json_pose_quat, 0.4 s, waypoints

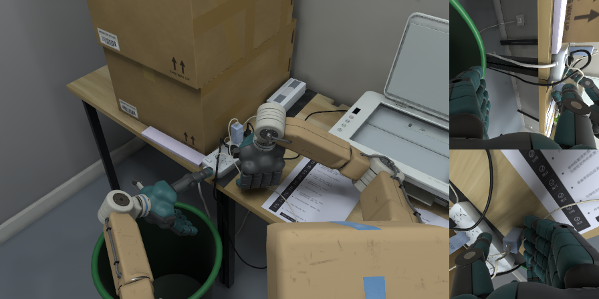R 506 -421 784, 22 -11 -97, -75 62 -24, 69, tips 0 -84 183, 43 10 185, 14 10 185, -14 10 185, -43 10 185. L 618 -274 724, -16 -84 -52, -9 -51 86, 156, tips 0 96 180, 43 -93 183, 14 -93 183, -14 -93 183, -43 -93 183. Camera 67 212 1632, 47 -54 -69, -76 -65 -1
{"right": {"position": [0.506, -0.421, 0.784], "rotation": [0.077, -0.426, 0.896, -0.099], "gripper": 0.069, "thumb": [0.000, -0.084, 0.183], "index": [0.043, 0.010, 0.185], "middle": [0.014, 0.010, 0.185], "ring": [-0.014, 0.010, 0.185], "little": [-0.043, 0.010, 0.185]}, "left": {"position": [0.618, -0.274, 0.724], "rotation": [0.490, 0.867, -0.082, -0.048], "gripper": 0.156, "thumb": [0.000, 0.096, 0.180], "index": [0.043, -0.093, 0.183], "middle": [0.014, -0.093, 0.183], "ring": [-0.014, -0.093, 0.183], "little": [-0.043, -0.093, 0.183]}}

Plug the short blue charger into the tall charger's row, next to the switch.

{"right": {"position": [0.505, -0.420, 0.793], "rotation": [0.070, -0.426, 0.899, -0.076], "gripper": 0.081, "thumb": [0.000, -0.095, 0.180], "index": [0.043, 0.011, 0.184], "middle": [0.014, 0.011, 0.184], "ring": [-0.014, 0.011, 0.184], "little": [-0.043, 0.011, 0.184]}, "left": {"position": [0.618, -0.275, 0.724]}}
